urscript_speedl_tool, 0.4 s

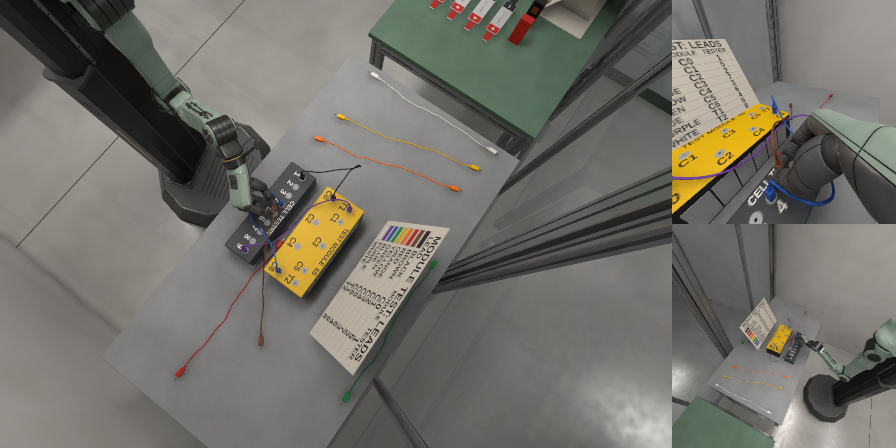R -189 1176 318, 59 79 -18, -30 0 -95, 0, tips 19 43 148, 21 70 151, 8 55 75, -14 53 66. Base. Camera 1289, 0 98 22, 100 0 0

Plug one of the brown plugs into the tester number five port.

speedl(in_tool([-0.021, 0.013, 0.015, 0.00, 0.09, 0.00]), a=5)
rq_move(255)
set_thumb([0.000, 0.000, 0.000])
set_index([0.000, 0.000, 0.000])
set_middle([0.000, 0.000, 0.000])
set_ring([0.000, -0.003, 0.003])
set_base([0.000, 0.000, 0.000])
